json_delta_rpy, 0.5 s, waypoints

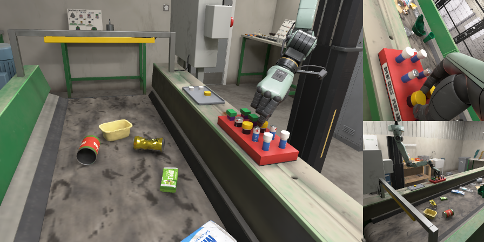R 518 423 266, 18 -15 -97, 79 62 5, 13, tips 19 35 148, 20 79 150, 8 54 76, -14 52 68. Base. Camera 997 1055 590, -29 -86 -41, -95 30 5

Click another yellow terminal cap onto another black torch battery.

{"arm": {"position": {"x": 0.0, "y": 0.0, "z": -4.0}, "rotation": {"roll": -0.2, "pitch": 0.2, "yaw": 0.0}, "grip": 0.00, "thumb": {"thumb_x": 2.2, "thumb_y": 14.3, "thumb_z": -3.3}, "index": {"index_x": 2.0, "index_y": -16.0, "index_z": -4.2}, "middle": {"middle_x": 0.0, "middle_y": -0.9, "middle_z": 0.8}, "ring": {"ring_x": 0.0, "ring_y": -0.9, "ring_z": -0.1}}, "base": {"forward": -0.2, "left": 0.0, "turn_left": 0.0}}
